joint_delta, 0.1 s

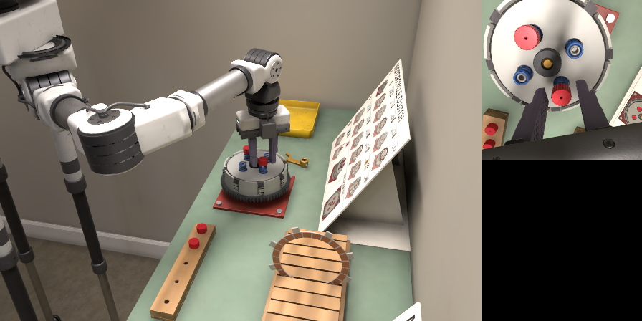R joints 45 95 -85 110 -83 93 -55, 697 85 117, 0 0 -100, 86 51 0, 34. Torso joints 643. Base. Camera 895 -813 685, -23 82 -53, 97 25 -3

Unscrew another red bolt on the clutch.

R501515490501510485794500 B500500500
